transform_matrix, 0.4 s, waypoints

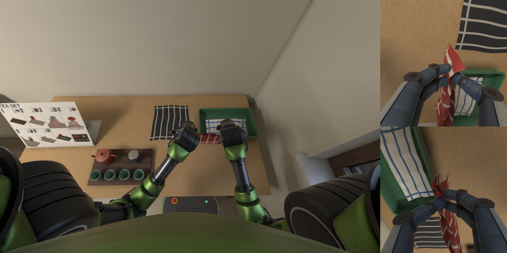R 435 -161 942, 14 -2 -99, -98 13 -14, 0, tips 0 -4 141, 12 8 144, -12 7 144. L 420 18 942, 13 0 -99, 99 2 13, 0, tips 0 17 143, 12 4 144, -12 5 143. Base. Camera 97 1 1655, 48 1 -87, 2 -100 0
right matrix: -0.133 -0.981 0.138 0.435 -0.991 0.131 -0.023 -0.161 0.005 -0.140 -0.990 0.942; gripper: 0.000; thumb: 0.000 -0.004 0.141; index: 0.012 0.008 0.144; middle: -0.012 0.007 0.144
left matrix: -0.023 0.991 0.134 0.420 1.000 0.024 -0.003 0.018 -0.006 0.134 -0.991 0.942; gripper: 0.000; thumb: 0.000 0.017 0.143; index: 0.012 0.004 0.144; middle: -0.012 0.005 0.143
base: 0.000 0.000 0.000

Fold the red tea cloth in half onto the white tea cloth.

right matrix: -0.197 -0.962 0.189 0.499 -0.980 0.192 -0.044 -0.223 0.006 -0.194 -0.981 0.946; thumb: 0.000 0.015 0.129; index: 0.012 -0.009 0.136; middle: -0.012 -0.008 0.136
left matrix: -0.012 0.983 0.185 0.484 1.000 0.015 -0.013 -0.045 -0.015 0.184 -0.983 0.944; thumb: 0.000 -0.006 0.131; index: 0.012 0.020 0.133; middle: -0.012 0.021 0.133
